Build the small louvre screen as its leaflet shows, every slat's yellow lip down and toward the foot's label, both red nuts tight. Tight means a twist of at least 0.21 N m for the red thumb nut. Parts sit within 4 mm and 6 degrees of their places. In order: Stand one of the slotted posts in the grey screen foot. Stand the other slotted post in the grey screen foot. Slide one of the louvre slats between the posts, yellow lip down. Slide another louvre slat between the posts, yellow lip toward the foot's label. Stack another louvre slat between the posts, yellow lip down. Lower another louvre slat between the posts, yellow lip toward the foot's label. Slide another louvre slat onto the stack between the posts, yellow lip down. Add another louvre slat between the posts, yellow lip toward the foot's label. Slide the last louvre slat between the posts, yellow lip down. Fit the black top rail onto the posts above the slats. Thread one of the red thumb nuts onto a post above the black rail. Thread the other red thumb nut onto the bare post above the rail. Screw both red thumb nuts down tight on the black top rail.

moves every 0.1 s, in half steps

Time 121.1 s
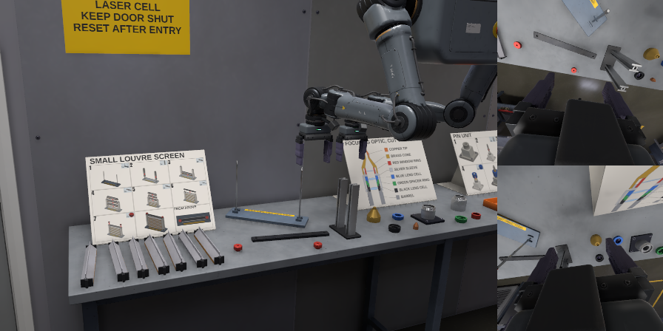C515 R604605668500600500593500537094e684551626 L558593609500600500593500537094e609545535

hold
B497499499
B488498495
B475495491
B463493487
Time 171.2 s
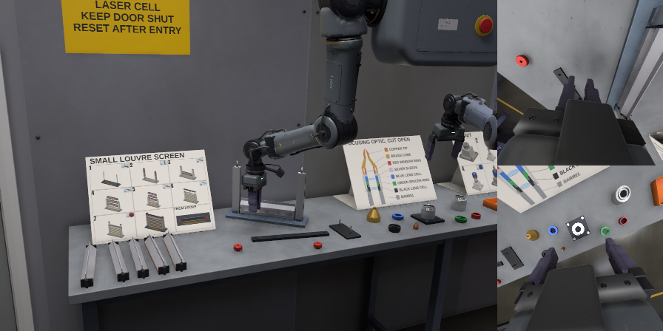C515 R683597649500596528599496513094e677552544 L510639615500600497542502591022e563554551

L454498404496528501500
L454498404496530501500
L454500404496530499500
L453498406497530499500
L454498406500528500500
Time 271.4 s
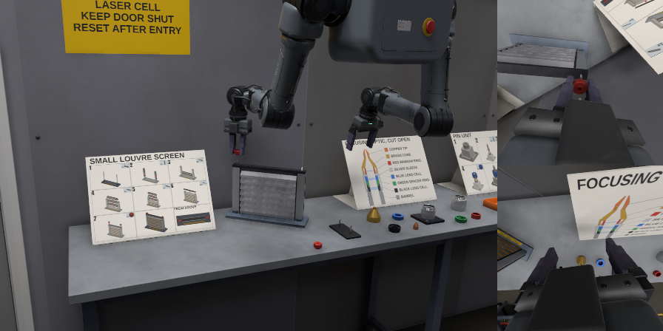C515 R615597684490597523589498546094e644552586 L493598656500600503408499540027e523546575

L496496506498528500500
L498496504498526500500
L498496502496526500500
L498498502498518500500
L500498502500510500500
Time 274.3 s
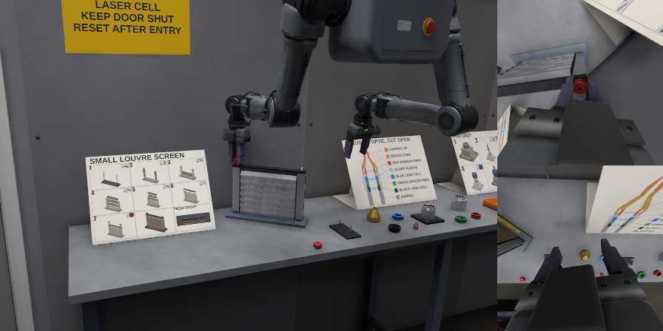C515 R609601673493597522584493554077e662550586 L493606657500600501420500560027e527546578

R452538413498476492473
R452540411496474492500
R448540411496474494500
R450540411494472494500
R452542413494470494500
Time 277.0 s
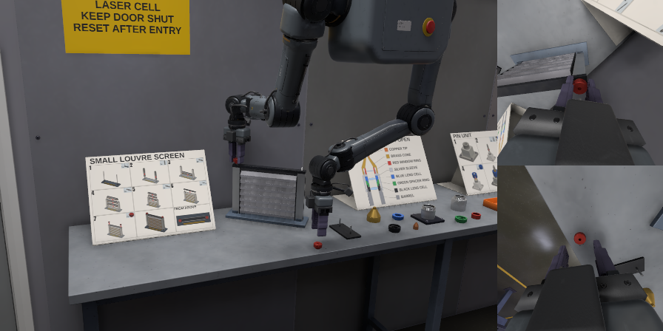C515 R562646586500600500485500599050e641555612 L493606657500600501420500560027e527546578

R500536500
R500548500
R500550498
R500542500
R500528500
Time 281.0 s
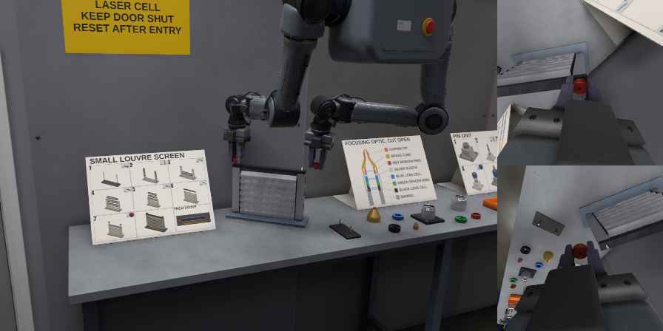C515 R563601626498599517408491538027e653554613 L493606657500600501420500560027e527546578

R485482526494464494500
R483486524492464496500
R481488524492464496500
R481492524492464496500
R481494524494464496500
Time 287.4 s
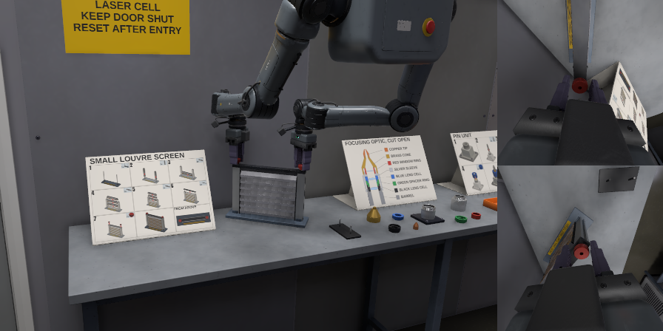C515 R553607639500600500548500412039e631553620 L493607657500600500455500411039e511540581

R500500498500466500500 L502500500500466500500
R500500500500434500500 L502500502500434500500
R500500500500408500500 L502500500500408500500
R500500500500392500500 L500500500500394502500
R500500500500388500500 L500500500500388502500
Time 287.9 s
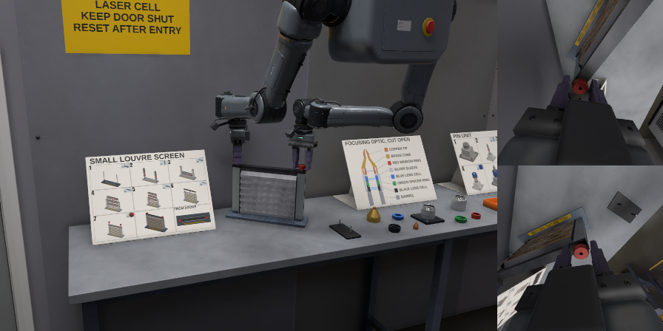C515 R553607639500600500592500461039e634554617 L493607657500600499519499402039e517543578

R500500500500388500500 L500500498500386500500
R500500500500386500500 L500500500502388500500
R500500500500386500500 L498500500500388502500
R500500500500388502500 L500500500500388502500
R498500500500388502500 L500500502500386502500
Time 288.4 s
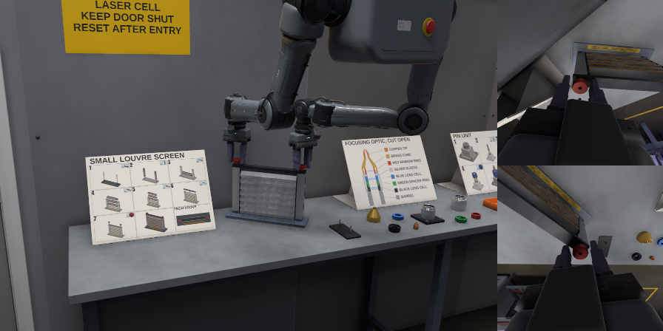C515 R553607639500600500584500555039e638555611 L493607657500600500592500461039e523547574

R500500500500386500500 L500502500500386500500
R500500500500386500500 L500500500500388500500
R500500500500388500500 L500500500500388502500
R500500500500388500500 L502500500500388502500
R500500500500386500500 L500500500500386500500
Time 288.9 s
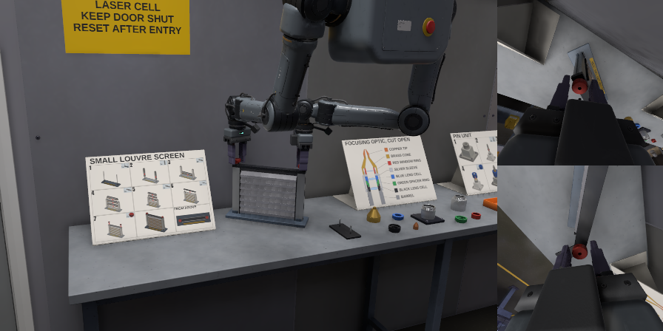C515 R552607639500600500491500600039e637555607 L493607657500600500578500563039e526548573

R500502500500386500500 L500500500500386500500
R500500500500386500500 L500500500500388502500
R500500500500386500500 L500500500500388502500
R500500500500388500500 L500500500500386500500
R500500500500390500500 L498500500500390500500
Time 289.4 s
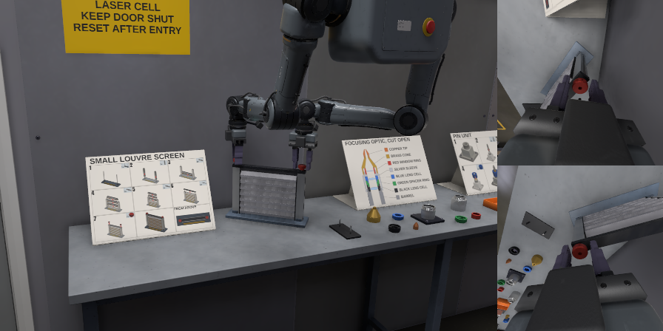C515 R553607639500600500404500528039e633554604 L493607657500600500470500595039e527547576

R500500500500402500500 L498500500500402500500
R500500500500420500500 L500500500500420500500
R500500500500452500500 L502500500498454500500
hold
L500500500500498502500
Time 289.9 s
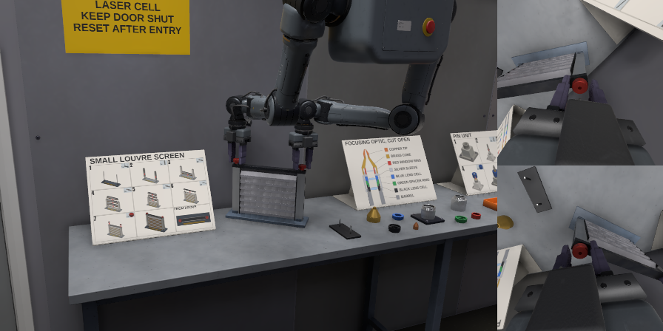C515 R553607639500600500405500469039e630554603 L493607657500600500422500562039e528545580

hold
hold
R500500500500500500475 L498500500500502500475
hold
hold
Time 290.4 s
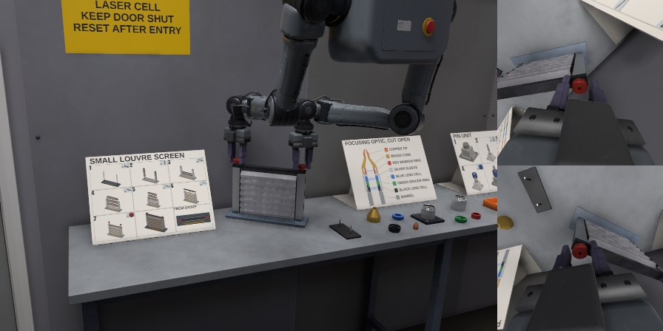C515 R553607639500600500405500469039e630554603 L493607657500600500422500562035e528545579

hold
L500500500
hold
R500500500500506500500 L500500500500506500500
R500500500500534500500 L500500500500534500500
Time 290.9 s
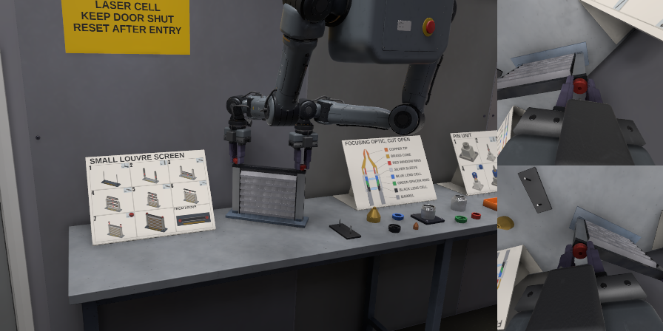C515 R553607639500600500404500471026e630554603 L493607657500600500423500564026e528545579

R500500500500566500500 L500500500500566500500
R498500500500592500500 L500500500500590500500
R498500500500608500500 L500500500500606500500
R498500500500612500500 L500500500500614500500
R498500500500614500500 L500500500498614500500
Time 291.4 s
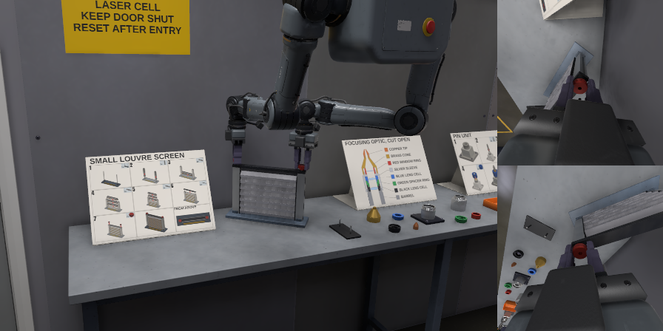C515 R553607639500600500411500545026e635554605 L493607657500600500487500599026e527547574

R498500500500614500500 L500500500498614500500
R498500502500614500500 L500500500500614500500
R498500502500614500500 L500500500500614500500
R498500502500614500500 L500500500500612500500
R498500502500614500500 L500500500500614500500
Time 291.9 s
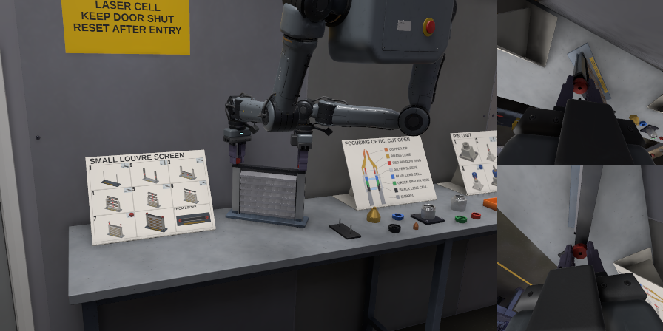C515 R553607639500600500498500600026e638555608 L493607657500600500582500558026e525548572

R498500502500614500500 L500500500498614500500
R498500502500614500500 L500500500498612500500
R498500502500614500500 L500500500500612500500
R498500502500614500500e491498526 L500500500500614500500
R498500502502614500500 L500500500500614500500
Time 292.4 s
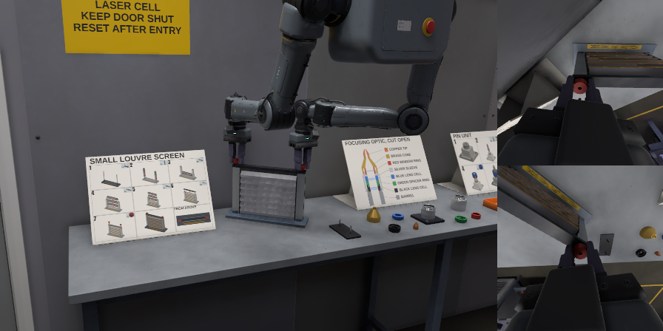C515 R553607639500600500592500539026e637554613 L493607657500600500584500445026e522547574

R498500502502614500500 L500500500500614500500
R498500502500612500500 L500500500500614500500
R498500502500612500500 L500500500500612500500
R500500502500612500500 L500500500500610500500
R500500502500600500500 L500500500500598500500
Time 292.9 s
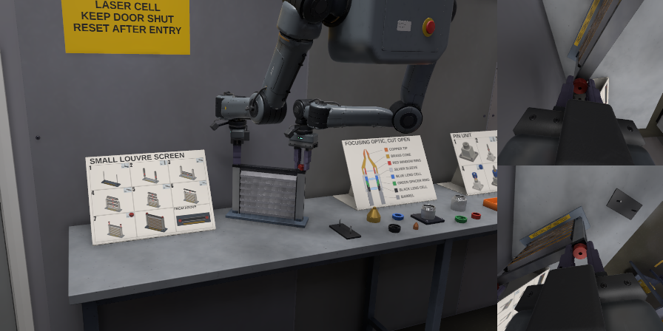C515 R553607639500600500578500437026e633554618 L493607657500600500492500400026e516543579

R500500502500582500500 L500500500500580500500
R500500502500546500500 L500500500500546500500
L500500500500516500500
R500500502500502500500
hold
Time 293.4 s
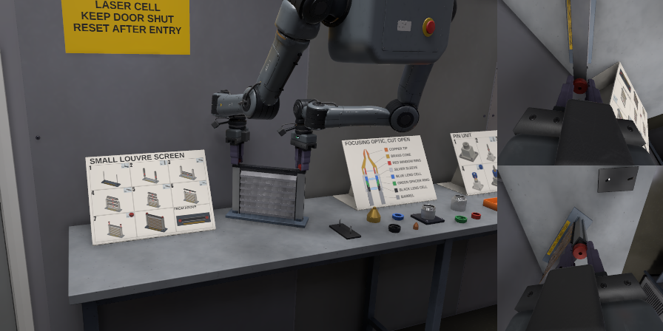C515 R553607639500600500548500412026e631553620 L493607657500600500454500411026e511540580

R500500502502500500513 L500500500500500500513
hold
R500500502500498500500
hold
hold
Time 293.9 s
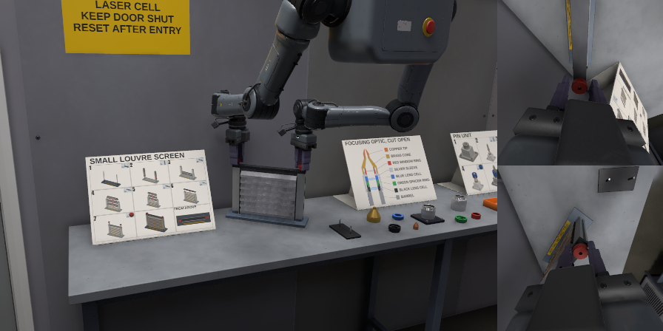C515 R553607639500600500548500412030e631553620 L493607657500600500454500411039e511540580

hold
R500500498500494500500 L500500500500494500500
R500500500500466500500 L500500500500466500500
R500500500500434500500 L500500500500434500500
R500500498500408500500 L500500500500408502500
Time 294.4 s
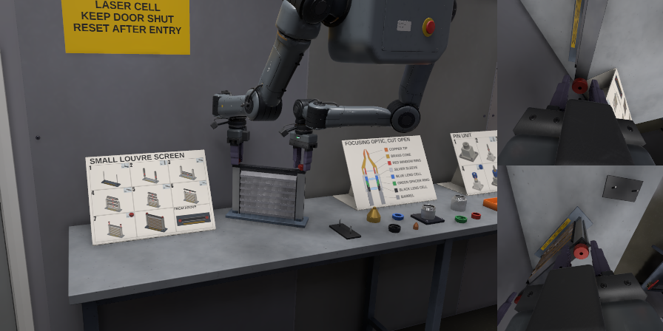C515 R553607639500600500563500423039e633553619 L493607657501600500471500404039e514542580

R500500500500394500500 L500500500500392502500
R500500500500388500500 L502500500500388500500
R500500500500386500500 L500500500500388500500
R500500500500386500500 L500500500500388502500
R500500500500388500500 L500500500500388502500
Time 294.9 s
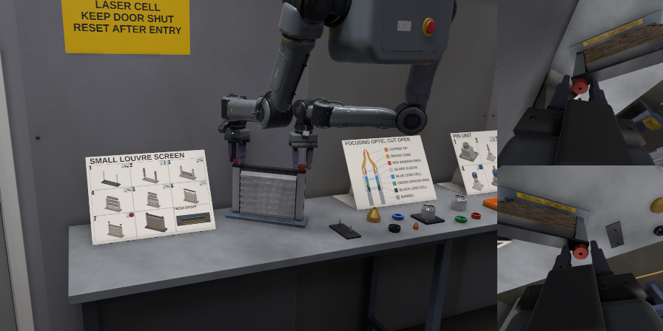C515 R553607639500600500597500525039e637554614 L493607657500600500575500433039e522546575

R500500500500388500500 L500500500500388500500
R500500500500386500500 L500500500500386500500
R500500500500386500500 L500500500500386502500
R500500500500388500500 L500500500500388502500
R500500500500388500500 L500500500500388500500
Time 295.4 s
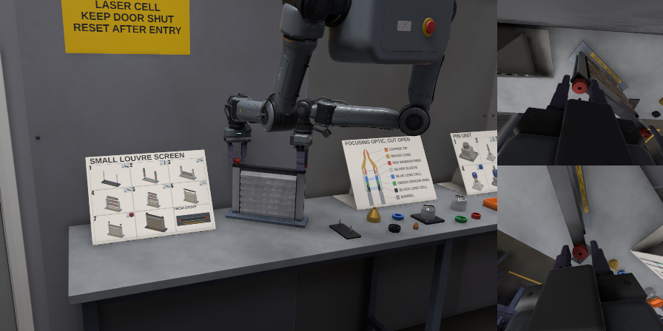C515 R553607639500600500523500597039e638555609 L493607657500600500594500535039e525548573

R500500500500388500500 L500500500500388500500
R500500500500386500500 L500500500500386500500
R500500500500386500500 L500500500500386500500
R500500500500388500500 L500500500500388502500
R500500500500388500500 L500500500498388502500
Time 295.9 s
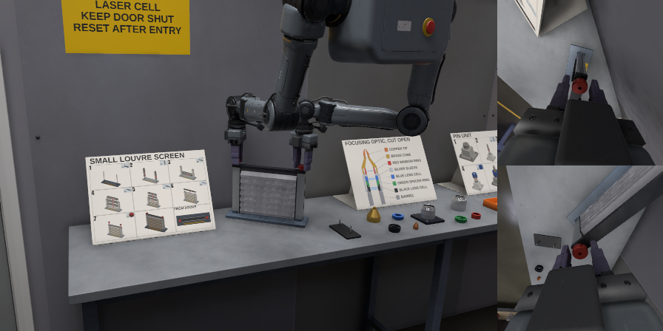C515 R553607639500600500433500574039e636555605 L493607657501600500524500597039e527547574

R500500500500386498500 L500500500500388500500
R498500502500388498500 L500500502500390500500
R498500502500402500500 L498500500500400500500
R500500500500420500500 L500500500500420502500
R502500498500454500500 L500500500498454502500
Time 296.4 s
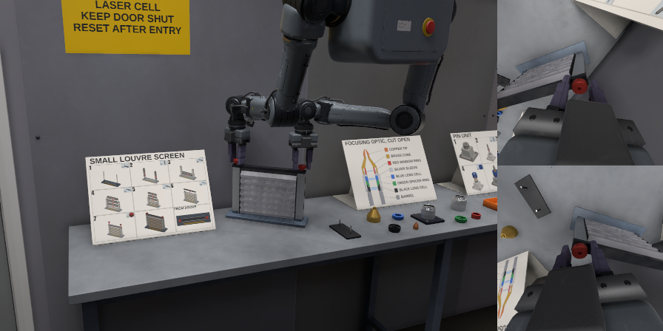C515 R553607639500600501403500476039e631554604 L493607657500600500426500567039e528545579

Re502498498 L500500500
hold
R500500500500500500500
hold
R500500502500500500475 L500500500500500500475
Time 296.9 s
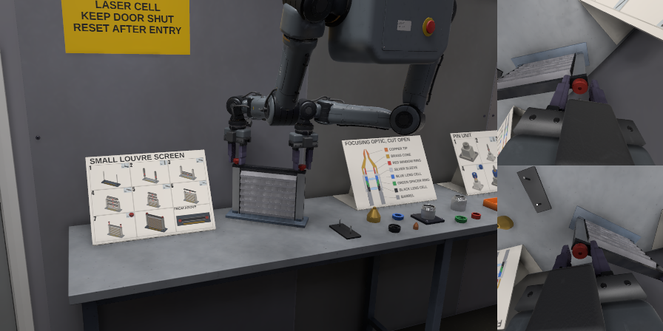C515 R553607639500600500405500470039e631554604 L493607657500600499422500563039e528545580

R500500500
hold
hold
hold
hold
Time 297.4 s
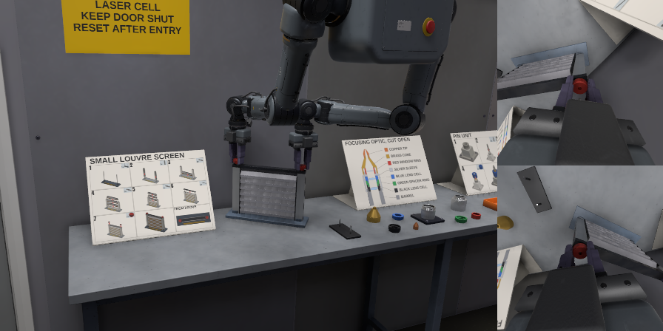C515 R553607639500600500405500470026e631554604 L493607657500600500422500563027e528545580

hold
hold
R500500500500506500500 L500500500500506500500
R500500500500534500500 L500500500500534498500
R500500500500566500500 L500500500500566498500
R500500500500592500500 L500500500500592500500
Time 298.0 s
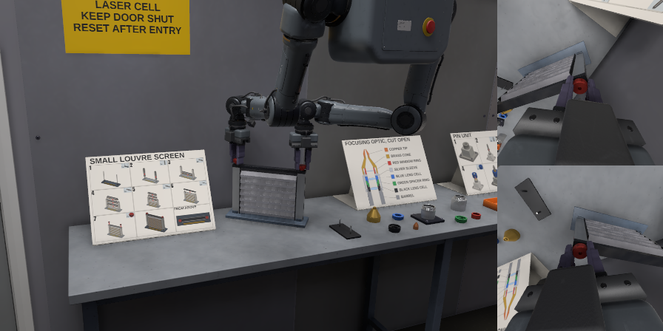C515 R553607639500600500400500495026e633554604 L493607657500600500441500581027e527545578

R498500500500606500500 L500500500500606500500
R498500500500612500500 L500500500500612500500
R498500500500614502500 L500500500500614500500
R498500500500614502500 L500500500500614500500
R498500500500614500500 L500500500500614500500
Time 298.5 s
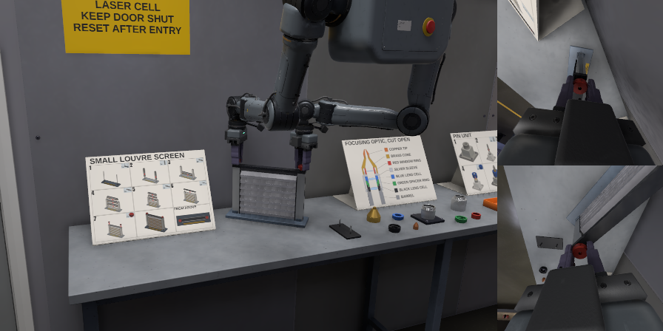C515 R553607639500600500447500585026e637555606 L493607657500600500541500591027e526547573

R498500500500614500500 L500500500500612500500
R498500502500614502500 L500500500500612500500
R498500502500612502500 L500500500500612500500
R498500502500614500500 L500500500500614498500
R498500502500614500500 L500500500500614498500
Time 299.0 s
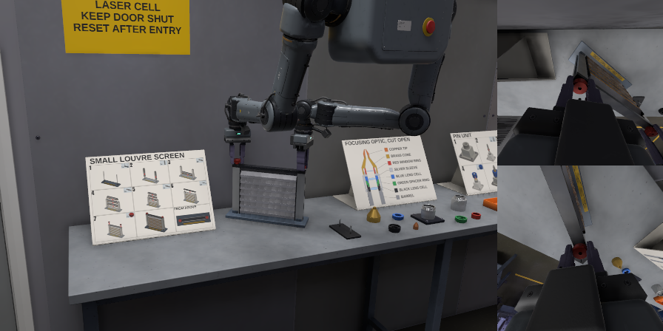C515 R553607639500600500550500587026e638555610 L493607657500600500600500507027e525547573

R498500502500614500500 L500500500500612500500
R498500502500614500500 L500500500500612500500
R498500504502614500500 L500500500500614500500
R498500504502612500500 L500500500500614500500
R498500504500614500500e481496524 L500500500500614500500
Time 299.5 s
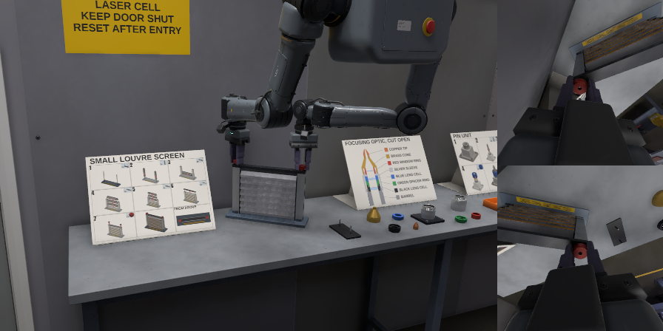C515 R553607639500600500600500497026e636554614 L493607657500600500553500415027e520545576

R498500504500614500500 L500500500500612500500
R500500504500610500500 L500500500500610500500
R500500504500600500500 L500500500500600500500
R500500504500582500500 L500500500500580500500
R500500502500546500500 L500500500500546500500
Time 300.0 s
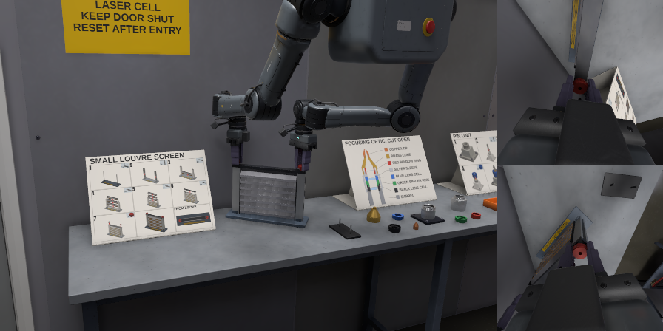C515 R553607639500600500554500416026e632553619 L493607657501600500461500408027e512541580

R500500502500516500500
hold
hold
R500500502500498500513 L500500500500500500512
hold
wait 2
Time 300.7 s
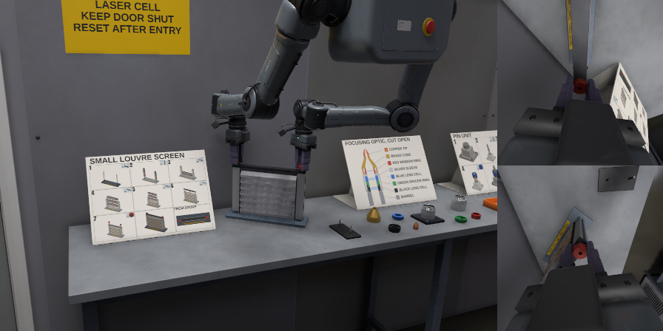C515 R553607639500600500548500412031e631553619 L493607657501600500455500411027e511540580

hold
hold
R500500500500494500500 L500500500500494500500
R500500500500466500500 L500500500500466502500
R500500500500434500500 L500500500500434502500
